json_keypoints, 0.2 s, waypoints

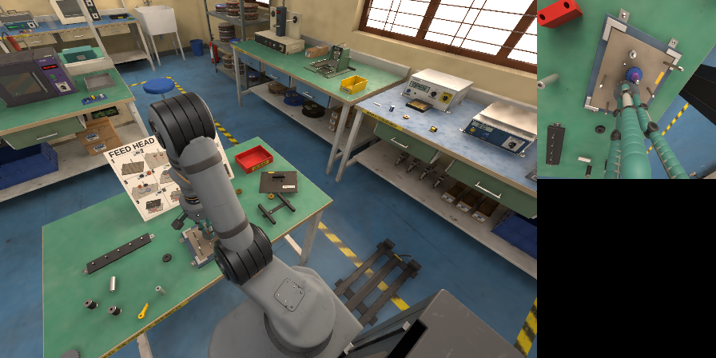R 470 56 55, 0 0 -100, -42 -91 0, 20. Base. Camera 5 122 762, 56 -40 -72, -58 -81 0
{"arm": {"points": [469.5, 56.6, 174.8, 477.9, 74.3, 54.8, 461.3, 38.4, 54.9]}, "base": [0.0, 0.0, 0.000]}

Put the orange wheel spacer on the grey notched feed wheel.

{"arm": {"points": [469.4, 56.5, 173.8, 480.8, 80.7, 53.8, 458.3, 31.9, 53.8]}, "base": [0.0, 0.2, 0.000]}
